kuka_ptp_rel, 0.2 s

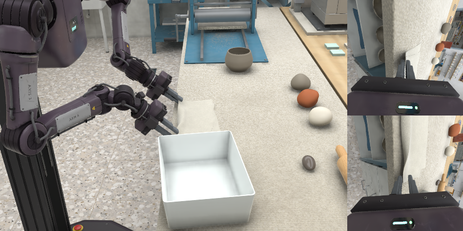R joints -7 16 -60 107 51 -45 91, 404 -4 29, 71 11 -70, 69 11 71, 16. L joints 45 67 -119 116 47 -42 -23, 410 259 23, 78 0 -62, 62 0 78, 3. Torso joints 847. Camera 516 -1153 721, -8 88 -48, 100 7 -5

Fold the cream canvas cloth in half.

R: PTP_REL {A1 -0.30, A2 0.83, A3 -1.35, A4 2.90, A5 3.12, A6 -1.63, A7 -2.38}
L: PTP_REL {A1 0.21, A2 0.38, A3 0.06, A4 0.54, A5 -0.18, A6 -0.13, A7 -0.15}
L: GRIP(5.7)
SET_torso({t1 -2.8})
